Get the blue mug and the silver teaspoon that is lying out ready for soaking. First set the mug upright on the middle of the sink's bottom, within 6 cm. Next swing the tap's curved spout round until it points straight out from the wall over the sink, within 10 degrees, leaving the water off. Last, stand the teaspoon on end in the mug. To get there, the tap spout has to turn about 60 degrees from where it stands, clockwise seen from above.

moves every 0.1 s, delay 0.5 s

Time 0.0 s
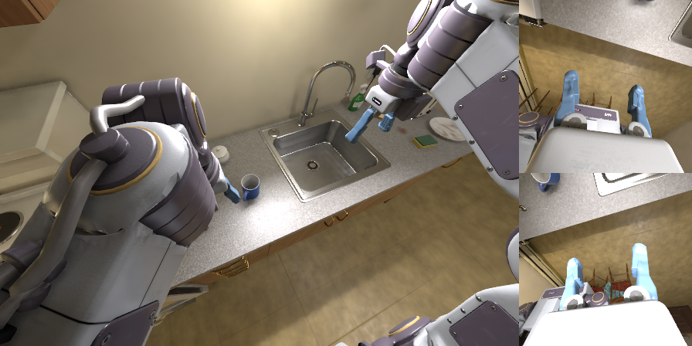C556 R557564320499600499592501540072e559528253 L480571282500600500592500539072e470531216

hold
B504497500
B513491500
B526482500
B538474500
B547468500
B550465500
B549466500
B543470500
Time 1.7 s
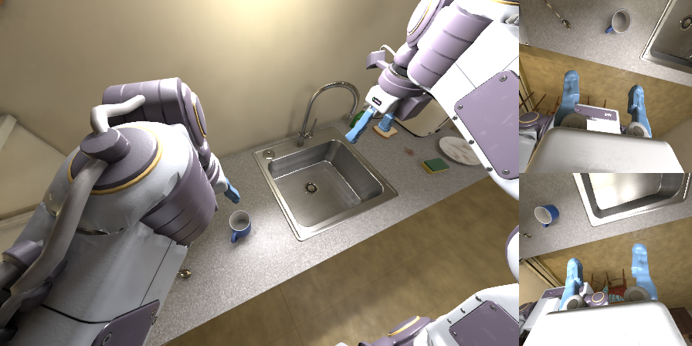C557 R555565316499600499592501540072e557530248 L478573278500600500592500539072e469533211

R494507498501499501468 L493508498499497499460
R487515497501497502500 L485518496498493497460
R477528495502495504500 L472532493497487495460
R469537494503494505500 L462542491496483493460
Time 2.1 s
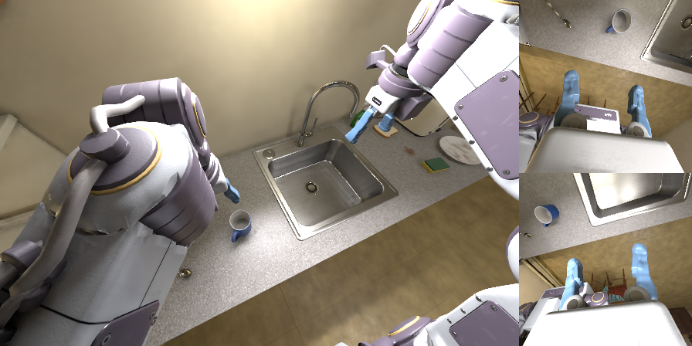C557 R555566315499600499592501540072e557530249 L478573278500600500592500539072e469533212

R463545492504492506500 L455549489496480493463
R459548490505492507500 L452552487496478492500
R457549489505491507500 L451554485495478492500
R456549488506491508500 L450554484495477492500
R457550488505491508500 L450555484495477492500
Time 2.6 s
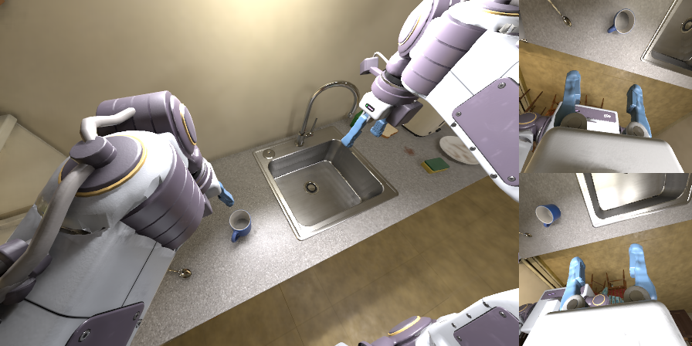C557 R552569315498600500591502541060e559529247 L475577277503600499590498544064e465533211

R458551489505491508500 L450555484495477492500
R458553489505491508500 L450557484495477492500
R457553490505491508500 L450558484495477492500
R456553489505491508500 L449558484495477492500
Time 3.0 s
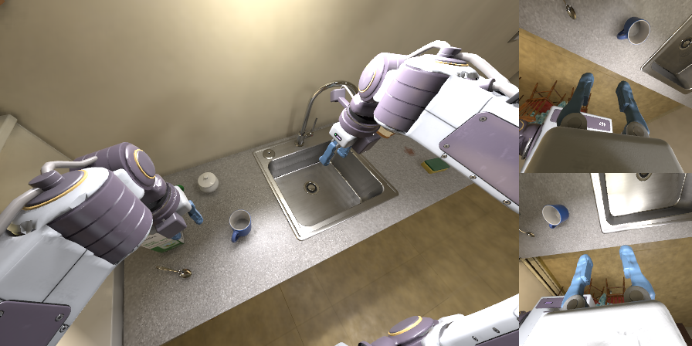C557 R542582313492600503588505548040e566529247 L462590274511599496579494561033e448533211

R456552489505491508500 L449557485495477492500
R456552490505491508500 L450556485496478492500
R457553490505491508500 L451556486496477492500
R458553492505491508500 L452557486496477491500
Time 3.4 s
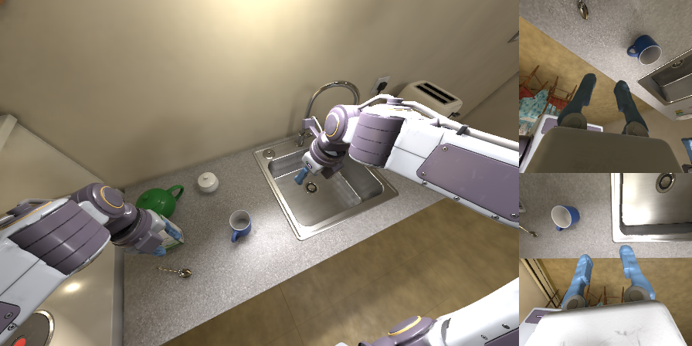C557 R529597309485599508582508556040e570531251 L447607270521598495562491578027e431539210

R460553493505491508500 L453559486495476491500
R462553495505491508500 L459561487495476491500
R465553496505492508500 L467562489495476492500
R471550499504492507500 L483559492496478493500
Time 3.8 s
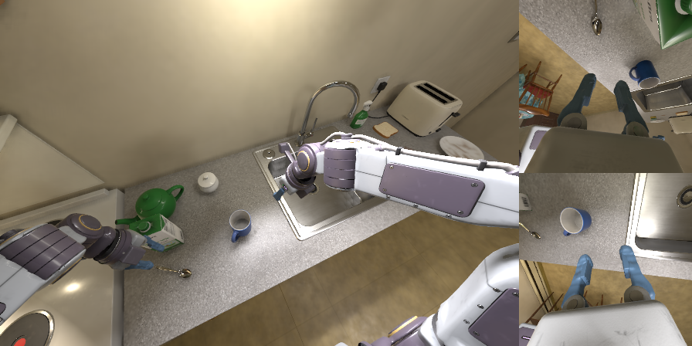C557 R514615306476596511575511565040e567535259 L430627264532595496537491592027e418549209

R477545501504493506500 L497554497497480494500
R485536502503495505500 L507543500498485495500
R490527503 L510532502498489496500
R494516502502498502500 L508519503
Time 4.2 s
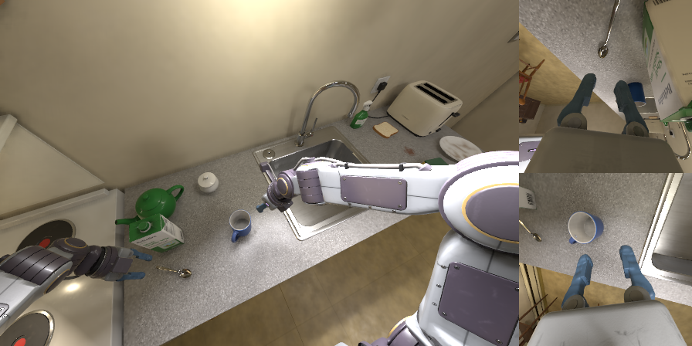C557 R502632304467594513567513573040e559541268 L415645260542591500513494599027e408562208

R497508502 L505509502500496499500
L502503502
hold
R500501500
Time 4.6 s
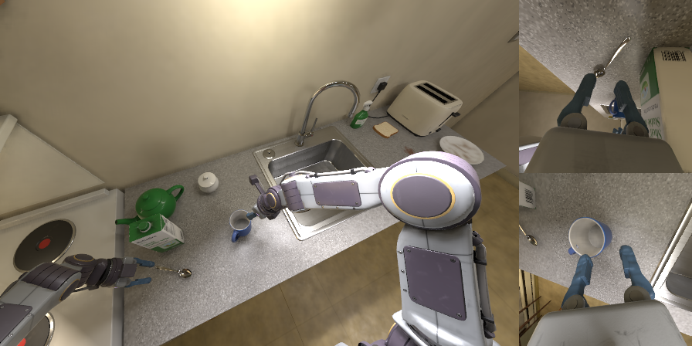C557 R494646303460591514561514578040e552550275 L412662258548588505491499600027e402575208

hold
R499502501 L501502500500501500500
R495509503 L505510502500503500500
R490519506500500500490 L510520505500505500500
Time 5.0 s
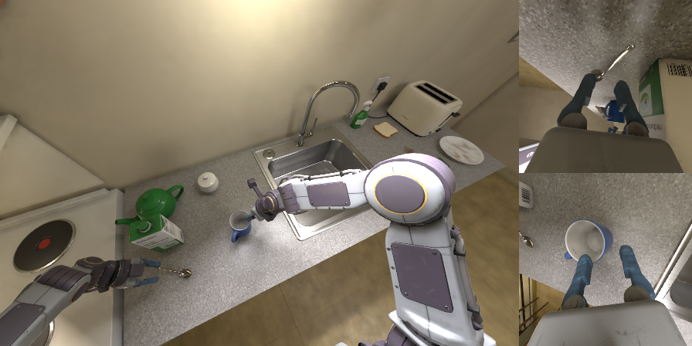C557 R492650304459590515559514579040e550553277 L414667259549587508485500599027e402579208

R486529508 L513528507500506500500
R484534509 L514530508500505500500
R485532507 L513526506
R488526504 L511520503501502500500
R492516502500500501500
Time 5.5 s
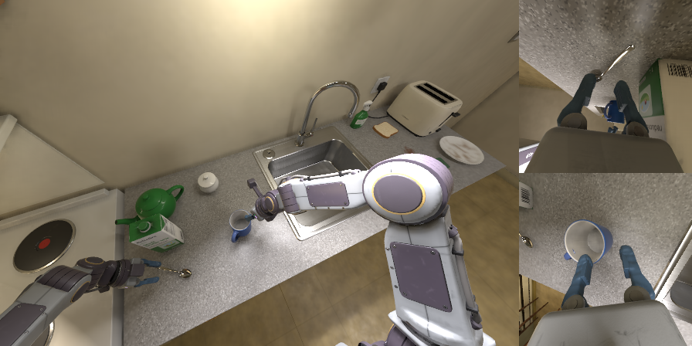C557 R492650304459590515559514579040e550554277 L414668259549587507485500599027e402579209

R496508501 L504506500
hold
R501501501500500500470 L502502500500500500490
L502502500500500500490
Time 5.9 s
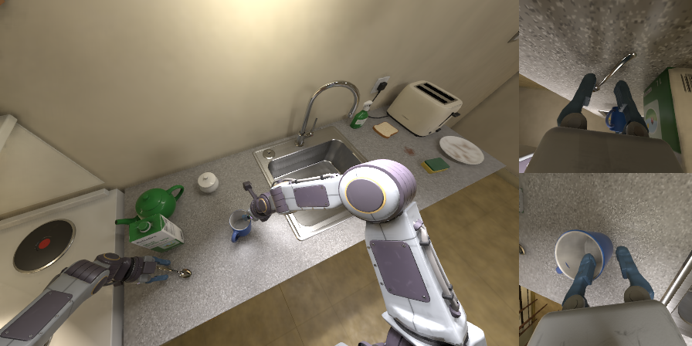C557 R488660307459590514559514579030e544562281 L418676261550587504491500600027e404585215

L502502500500500500490
R501500500
L502502501500500500474
L501502501
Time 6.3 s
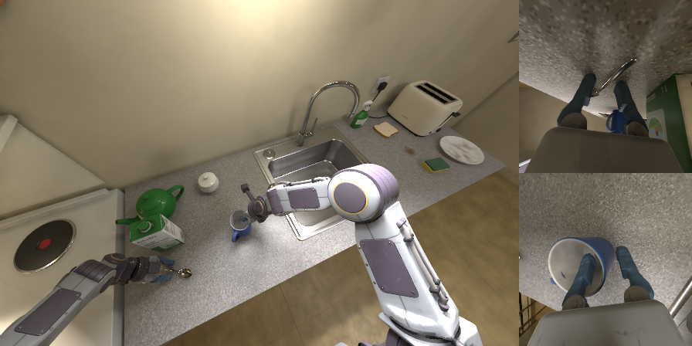C557 R486664307458590514559515580030e542566282 L419679261550587505492500600027e405587215

hold
hold
hold
hold
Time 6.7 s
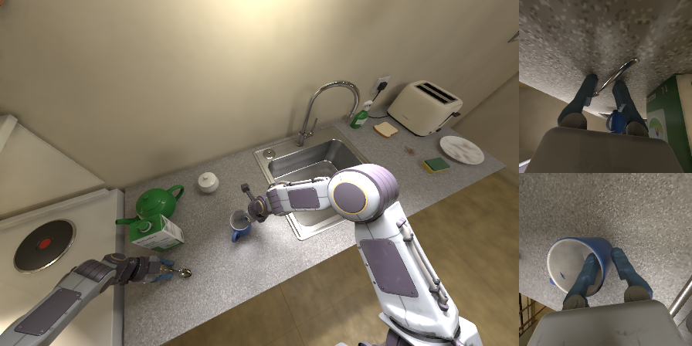C557 R486664307458590514559515580012e542566282 L419679261550587504492500600018e405586215

hold
hold
hold
hold
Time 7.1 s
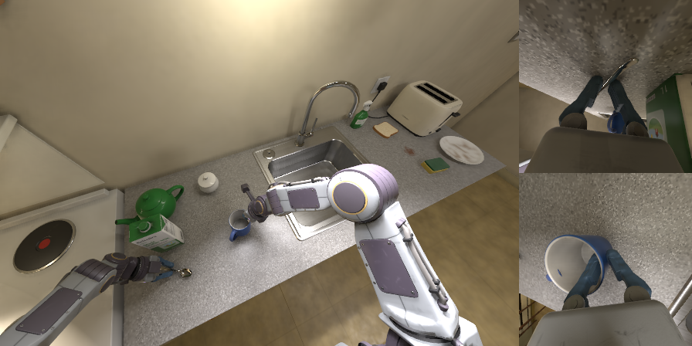C557 R486664307458590514559514580003e542566282 L420679262550587504492500600006e405587216

hold
hold
R500499499
hold
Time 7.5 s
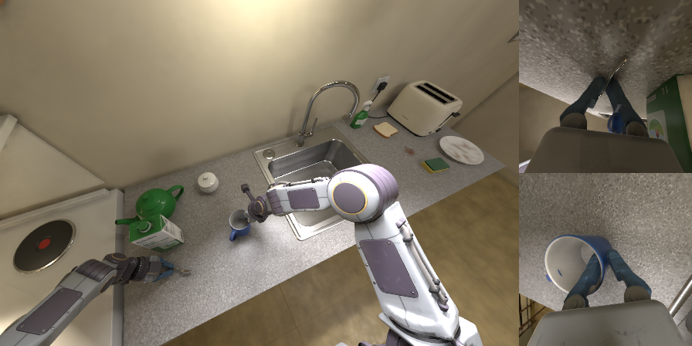C557 R486664307459590515559514580003e542566282 L420679262550587504492500600001e405587216

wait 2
R499489500500501500500 L501488500
R498478502500502500500 L501475498
R492466511500504501500 L504457492
R486461521499505501500 L507447484
R480467530499506500500 L513448472
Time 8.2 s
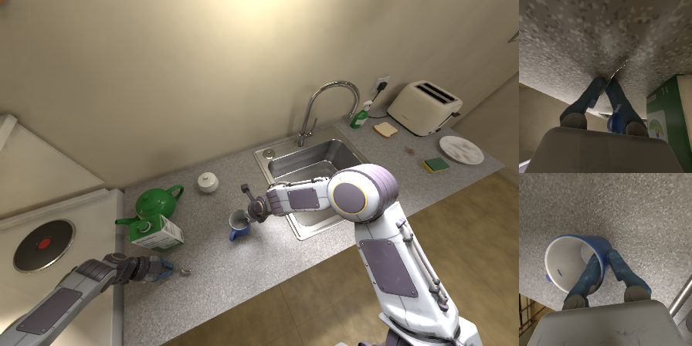C557 R486664307459590515559514580003e542566282 L420679262550587504492500600001e405587216

R477477533500505500500 L516455465
R479487529500504500500 L516467466
R484493523 L513477473
R490496514500502501500 L509487483
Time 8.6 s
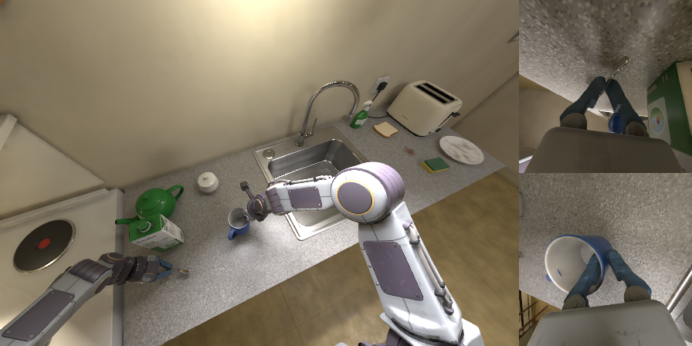C557 R485659308459590515560514579003e542562280 L420673261549587505491499600001e404582214

hold
hold
hold
hold
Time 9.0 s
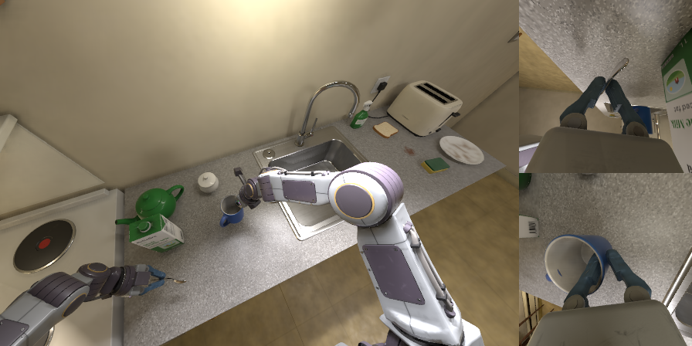C557 R480651316460590517564515575003e540562279 L423660254549587505491499600001e401571201

hold
hold
hold
R500500501
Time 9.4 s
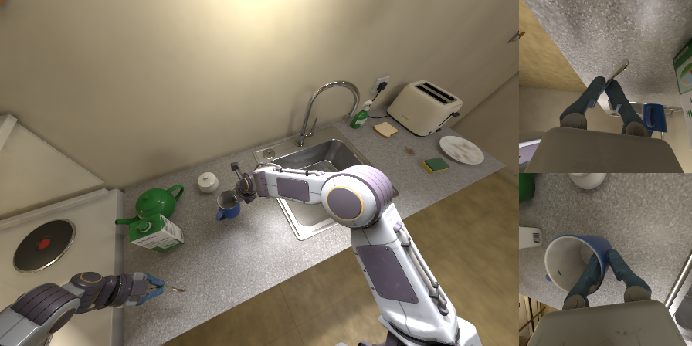C557 R477650320460590518566515574003e538564279 L426656248550587504491500600001e400569197

hold
hold
hold
hold
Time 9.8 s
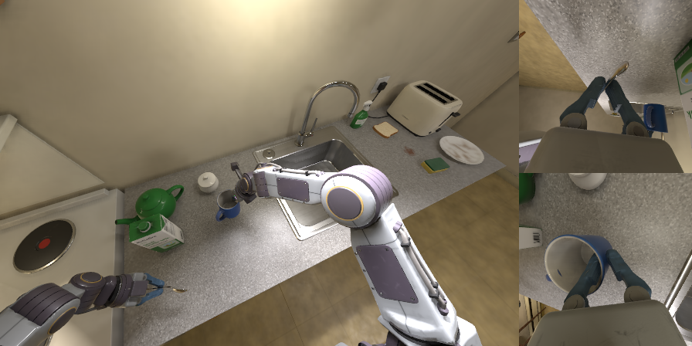C557 R477650320460590518566515574003e538564279 L426656248550587504492500600001e400569197

B500496500
B500488500
B500478500
B500468500
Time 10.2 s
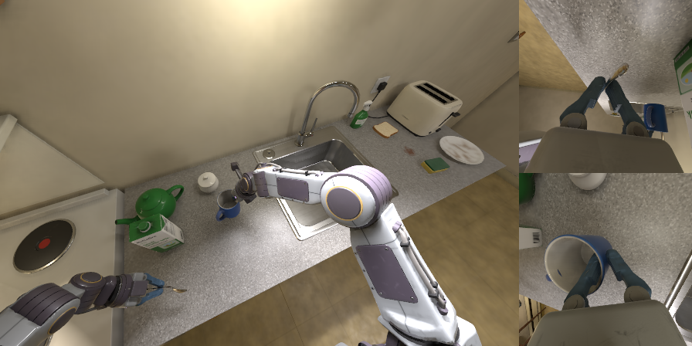C557 R477650320460590518566515574003e538564279 L426656248550587504492500600001e400569197

B500459500
B500452499
B500445499
B500439500
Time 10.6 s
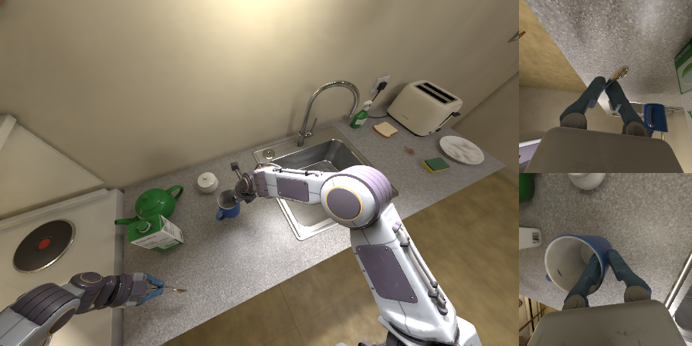C557 R477650321460590518566515574003e539564280 L427655248550587504492500600001e401569198

B500434500
B500430500
B500428499
B500426499
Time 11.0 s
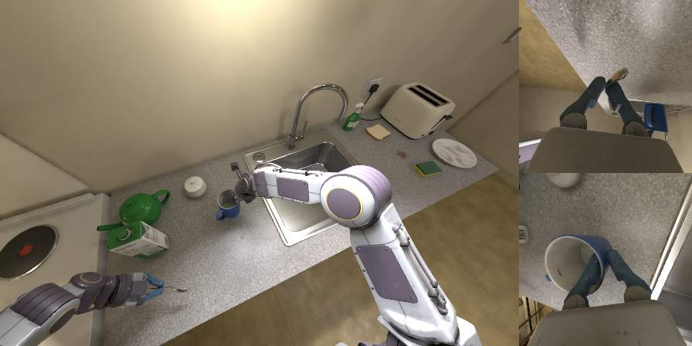C556 R483648324460590518566515573003e544562282 L432654252550587504492500600001e405567201

B500426499
B500427500
B500429500
B500433500
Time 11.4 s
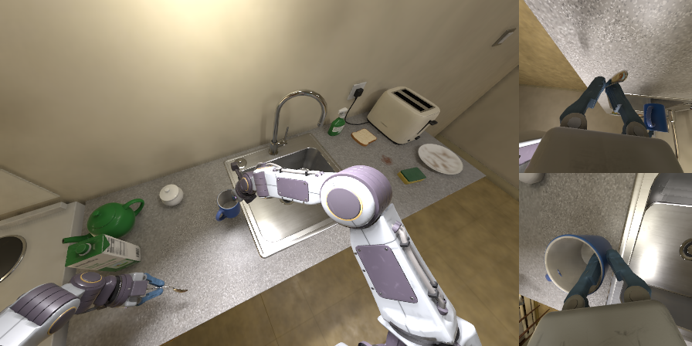C557 R481651323460590518565515574003e543565283 L431656251550587505491500600001e406569200

B500438499
B500443499
B500450500
B500457500
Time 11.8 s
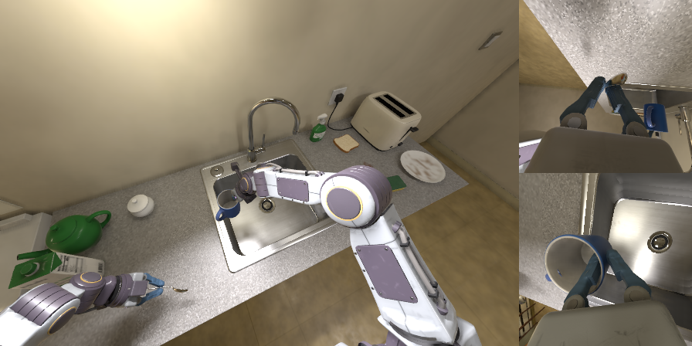C557 R481646323460590518566515574003e545560283 L430652251550587504492500600001e407565202

B500466500
B500475500
B500484500
hold
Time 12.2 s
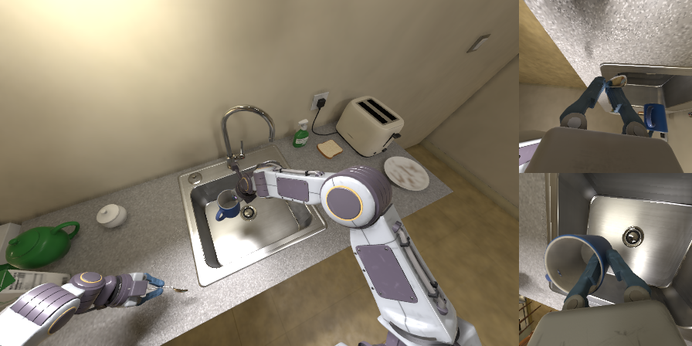C556 R479646328460590518566515573003e540560286 L428651256550587504493500600001e402565205

hold
hold
hold
hold
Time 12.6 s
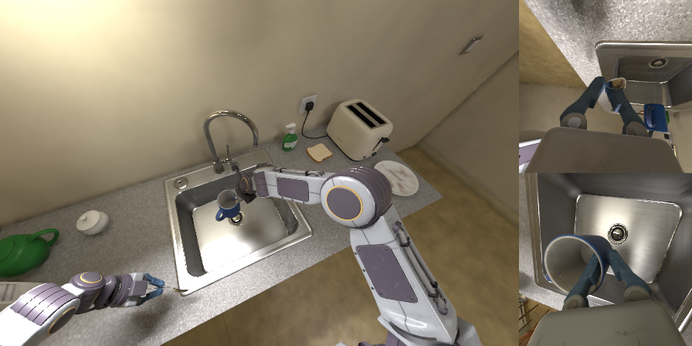C557 R479652324460590518566515573003e540566283 L428657252550587504492500600001e402571202

R501509500500501500500 L500500502502502502500
R502521500500503500500 L499499503505505504500
R503539500500506500500 L499499506509509507500
R503553500500508501500 L499499508513512509500
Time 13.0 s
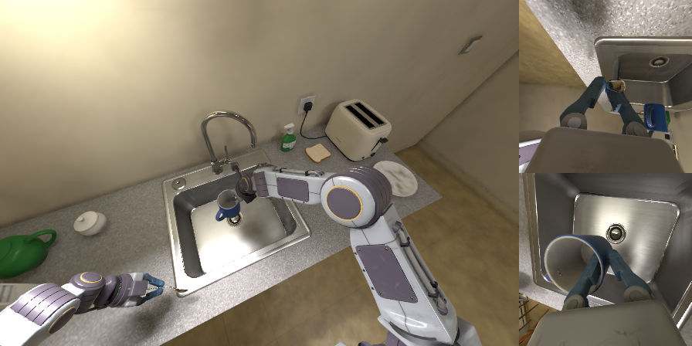C556 R476649323460590518566515573003e537563282 L425655251550587504492500600001e399568201

R503564500500509501500 L499499510515514511500
R502570500500509501500 L499499510516515512500
R502572500500510500500 L499498511517515512500
R502571500500510500500 L500498511517515512500
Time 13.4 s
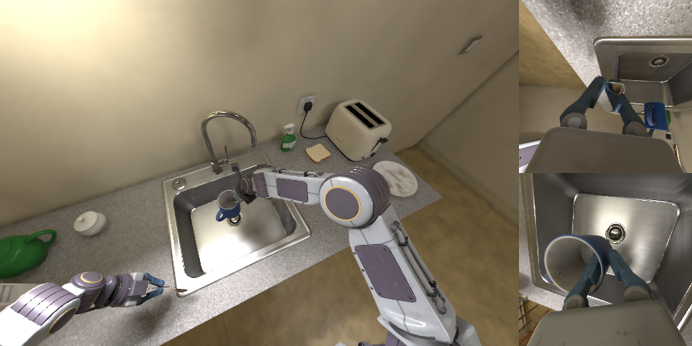C556 R476652323460590519567514573003e536565282 L425655252549587505494498600001e399568201

R502569500500510500500 L499498512517516512500
R502566500500509500500 L499498512517515512500
R501558501500508501500 L499499511515514511500
R501548501500506501500 L499498509514512510500
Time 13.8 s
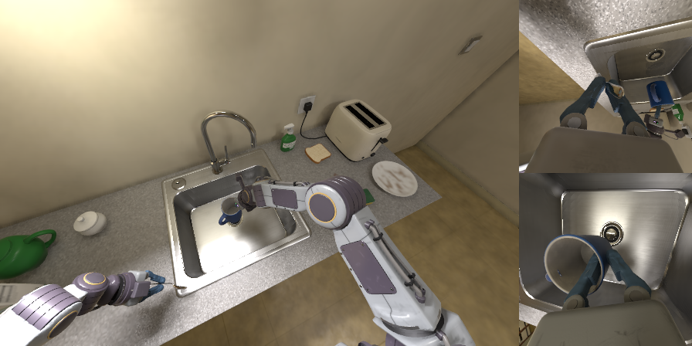C556 R477669324462590522573515567003e533577284 L425654254540591511509484598001e399566200

R500534500 L499499507511510508500
R501523500 L500499505508508506500
R501513500 L500500503
hold
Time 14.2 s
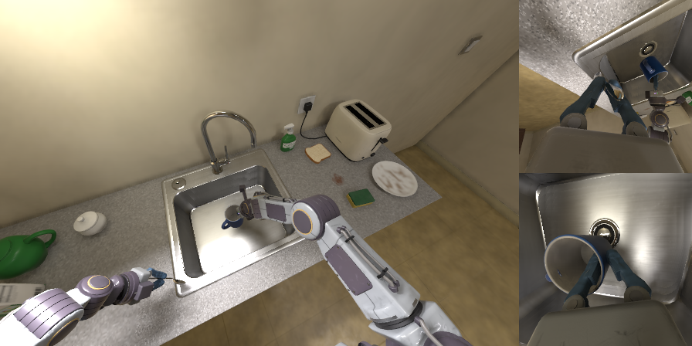C556 R477691324465590526580514559003e529597283 L425654258531592522527469591001e400564199

R500502500
L500500501501500500500
hold
hold
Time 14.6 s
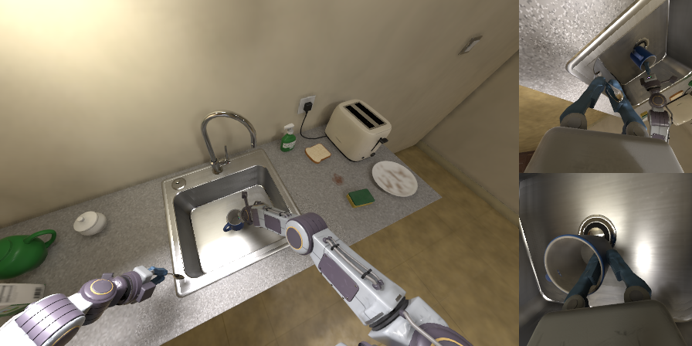C556 R477704324466590527582515555003e527611278 L425654260526592530541461582001e400564198

R500501500500500500520
hold
hold
hold
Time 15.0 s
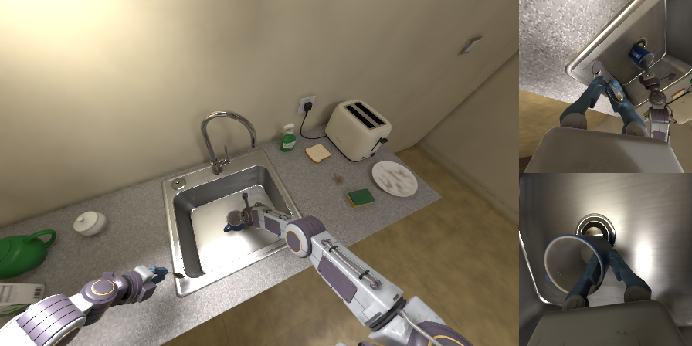C556 R478706324466590528582514555003e527613278 L425654260525591532543460581001e400564198

R500500500
hold
R500498500500500500506
R501489499 L500499501502502502500
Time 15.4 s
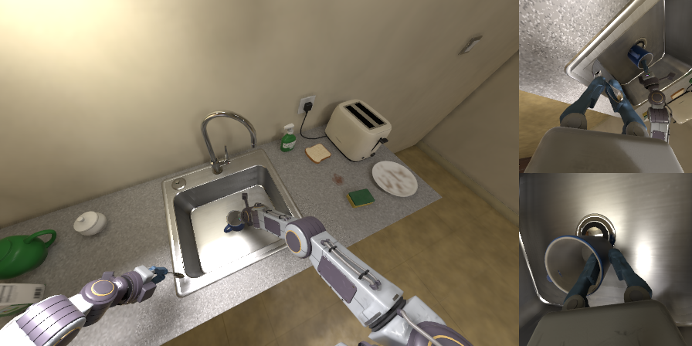C556 R478706324466590528582514555009e527613277 L425654260525591532543460581001e400564198

R504476499500500500530 L499498503505505504500
R508458500501500501500 L499498506509508507500
R512444502503499502500 L499498508512511509500
R519436508506497504500 L500498510514513511500
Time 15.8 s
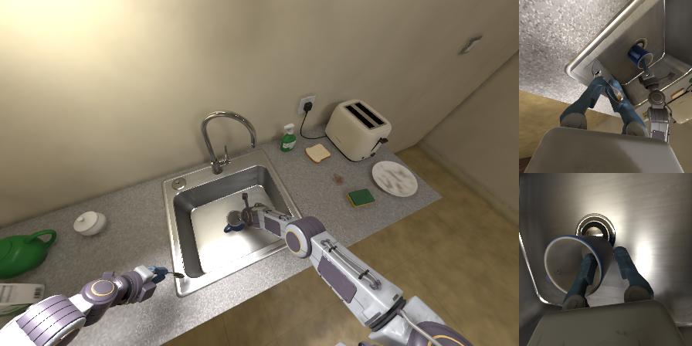C556 R478706324466590528582514555027e527613277 L425654260525591532543460581001e400564198

R525433515509496506500 L500497511515514511500
R531433520511495507500e541439515 L500497511516515512500
R534434524513494508500e546444510 L500497511516515512500
R535434525513494509500 L500498510517515512500
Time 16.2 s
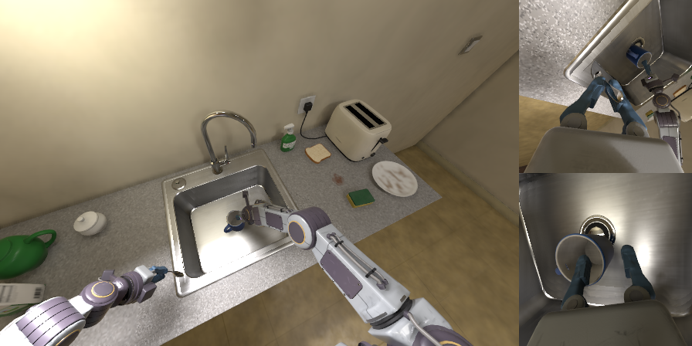C556 R479698324466589529583514555048e528606281 L424653261523591536549458576001e400564198

R535434526513494509500 L501498510517515512500
R535434527513494510500 L501497510517515512500
R535433527514493510500 L501497511516515512500
R534433527514493510500 L501497511516515512500
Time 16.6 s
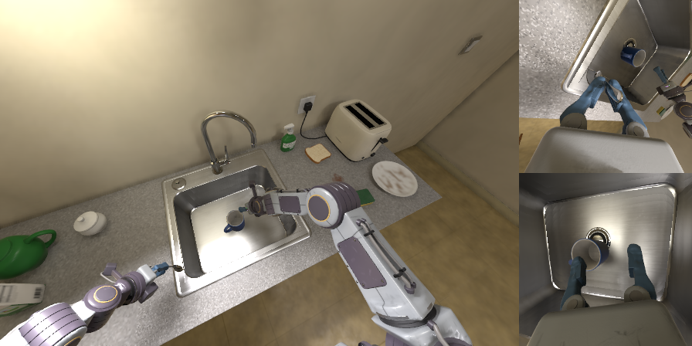C556 R485681327460585534580514558060e536585287 L424653264519587545563454563001e399564197

R532433527515493510500 L500497511516515512500
R529433529515493510500 L500497511517515512500
R525433532516493510500 L500497510517515512500
R512435539517493511500 L500497510517515512500
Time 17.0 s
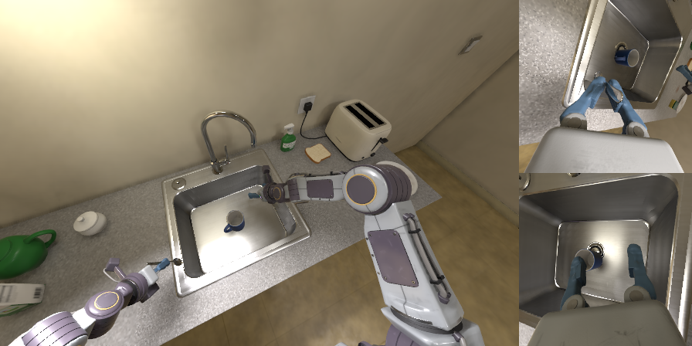C556 R497658336449574544574512566060e551570288 L425652268517579559579453540001e398567194

R497441544518493511482 L500497510517515512500
R477456547516493511500 L500496510517515512500
R463473546514494509500 L500496510516515512500e496515497
R457490540510496507500 L500497509515514511500
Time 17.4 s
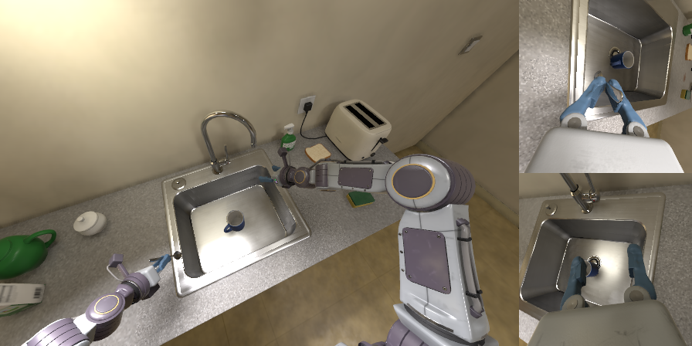C556 R507638344439561550568509573060e565560285 L425651271518571569589459519001e396570193

R458502534 L500497508513512510500
R465508526504499503500 L501498506511510508500
R474509518 L501498504508507506500
R484507511 L501499503
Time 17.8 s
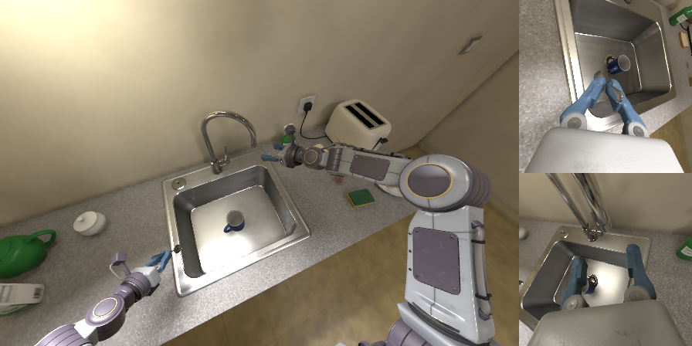C556 R506621357429545554562503578054e570560284 L425650274521560577595469497001e395574192

R492504505
L500500501501501500500
R499500501500500500471 L500500500
hold
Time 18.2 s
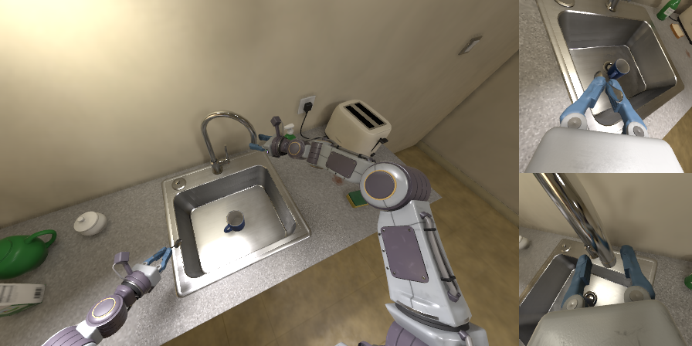C556 R495621367426539555560500580042e560571289 L425650276525552581596480483001e394578192

hold
hold
hold
hold
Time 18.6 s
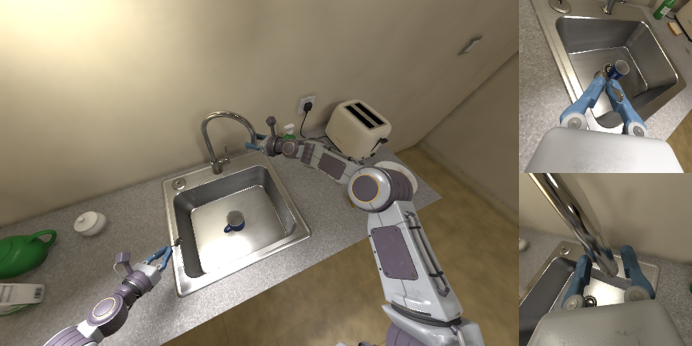C556 R491622369425537555559500580042e557575290 L426649277527550583596483479001e394579192

hold
hold
R500500500500500500490
hold
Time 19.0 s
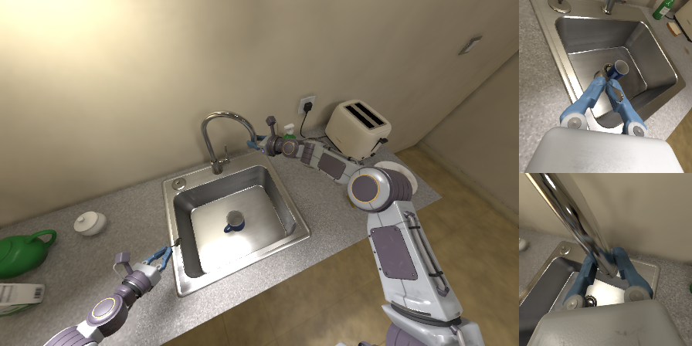C556 R491622369425538555559500580021e557576290 L426649277527549583596483478001e394579192

hold
hold
hold
R498500491500503500500 L500500501502502502500
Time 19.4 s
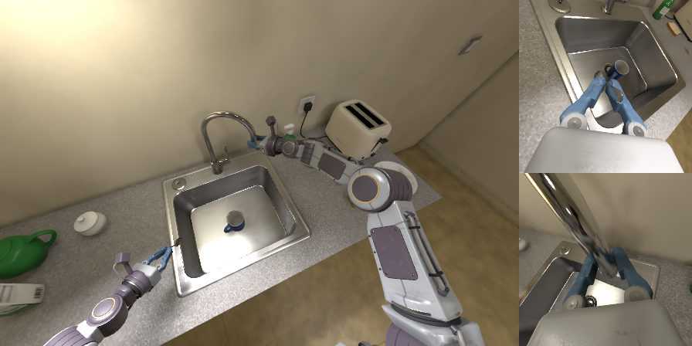C556 R491622369425538555559500581019e557576290 L426649277527549583596483478001e394579192

R496501481500507500500 L500499502504504503500
R492501468500511500500 L501499504507507506500
R488501458500514500500 L501499506510509507500
R484501453499515499500 L502498506510509507500
R479501451499516499500e486472486 L502498505510509507500
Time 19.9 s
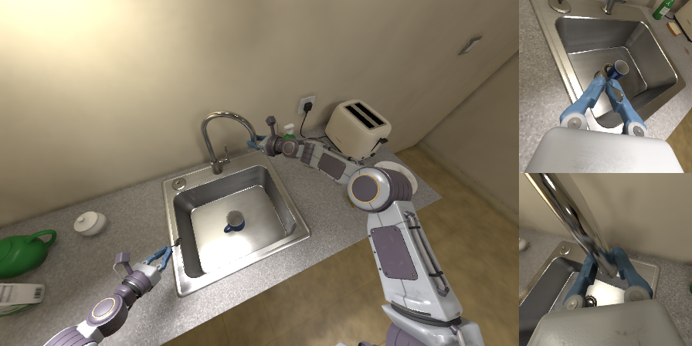C556 R491622369425538555559500581019e557576290 L426649277527549583596483478001e394579192

R475500452499516499494 L502498504508507506500
R471500453500516499500 L501499503506505504500
R467500456500516500500 L502500501504503502500
R464500459501516500500
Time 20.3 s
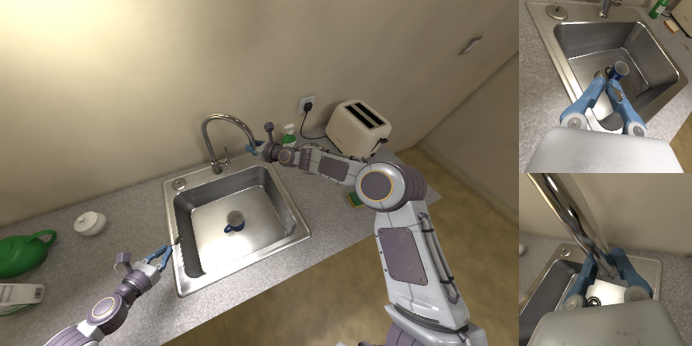C556 R489622362431537562567500574017e557567288 L426649278530546584595489472001e394580193

R462500463500515500500
R463500467500514500500
R468500473500512500506
R476500480500509500504
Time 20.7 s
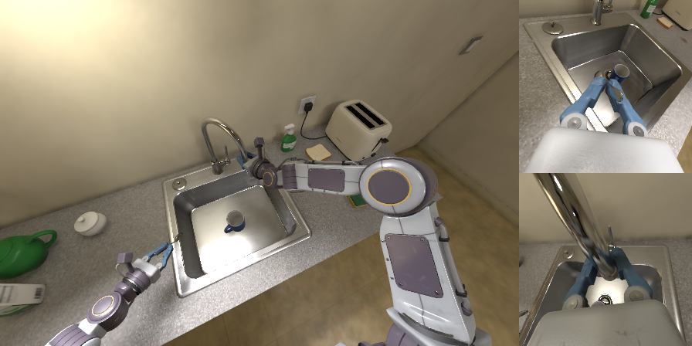C556 R482622348443538573579500561017e551559284 L426648279534540585593499464001e394582195

R485500486
hold
R497500493499501500500
hold
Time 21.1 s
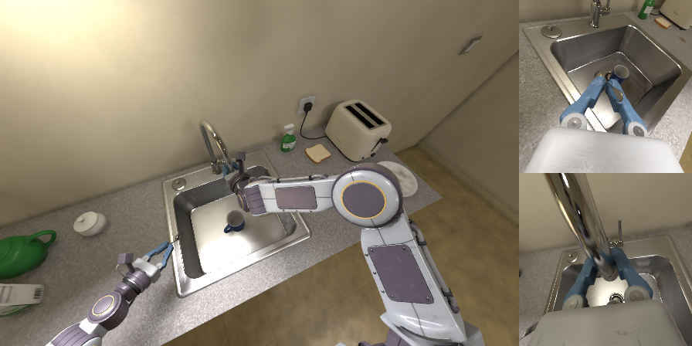C556 R470622338456537582588500547017e538561280 L426648280535539585593500462001e394582195

hold
hold
hold
hold
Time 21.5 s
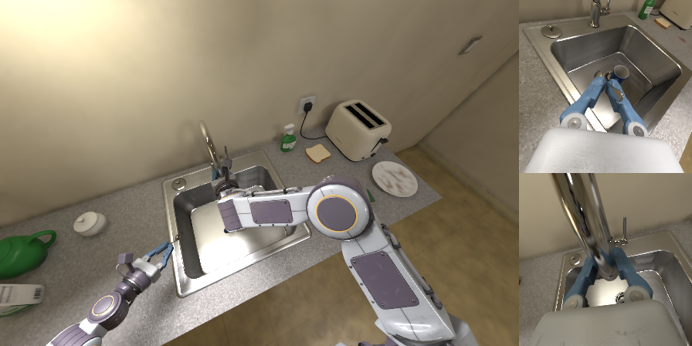C556 R464622334463537585592500540017e529564277 L426648280535539585593500462001e394582195

hold
hold
L500501497
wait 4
R500501499500500500500
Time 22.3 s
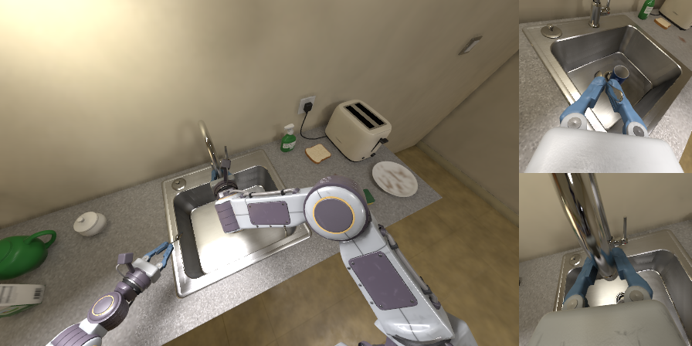C556 R464622334464537586592500539017e528564277 L426648280535539585593500462001e394582195

hold
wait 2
R500500500
hold
hold
